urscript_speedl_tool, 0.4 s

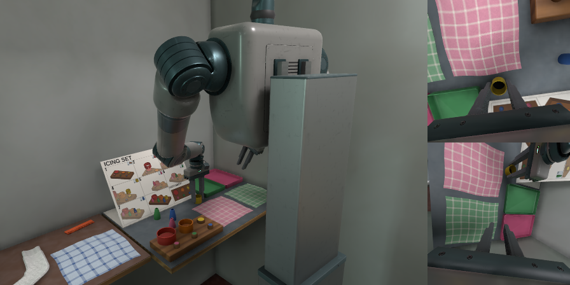R 136 490 1366, -31 90 31, -61 -44 66, 28. L -93 637 1290, 0 100 0, -71 0 -71, 42. Base. Camera 658, 0 26 97, 100 2 0

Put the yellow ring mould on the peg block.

speedl(in_tool([0.000, 0.000, 0.000, 0.00, 0.00, 0.00]), a=5) # right
rq_move(200) # right
speedl(in_tool([0.005, 0.004, -0.032, -0.01, 0.01, 0.00]), a=5) # left
rq_move(180) # left
set_base([0.000, 0.000, 0.000])
